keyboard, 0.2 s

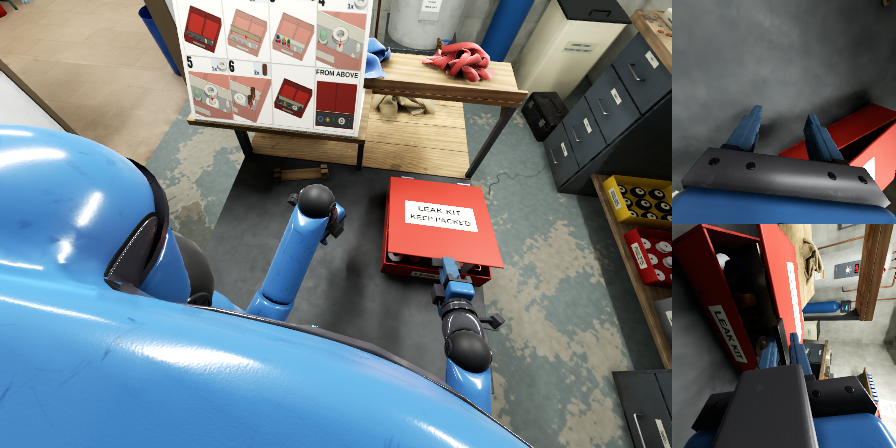R 275 649 252, 14 39 91, 6 -92 39, 18. L -14 683 369, 12 97 22, 67 -24 70, 60. Base. Head 26 60. Camera 800, 0 87 50, 100 0 0

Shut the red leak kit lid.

R> f18 s3 i1 x1
